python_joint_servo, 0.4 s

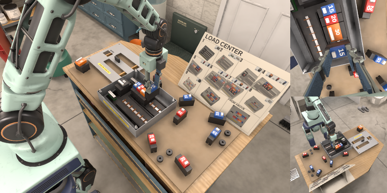R joints 17 31 22 108 -16 44 -77, 496 4 154, 0 0 -100, 100 0 0, 37. Torso joints 426. Base. Camera 80 -432 774, 43 50 -75, 75 -66 -1
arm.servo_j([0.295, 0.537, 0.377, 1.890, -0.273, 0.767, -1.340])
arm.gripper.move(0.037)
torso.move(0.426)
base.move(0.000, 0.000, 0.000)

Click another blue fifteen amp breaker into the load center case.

arm.servo_j([0.266, 0.615, 0.344, 1.904, -0.313, 0.678, -1.306])
arm.gripper.move(0.025)
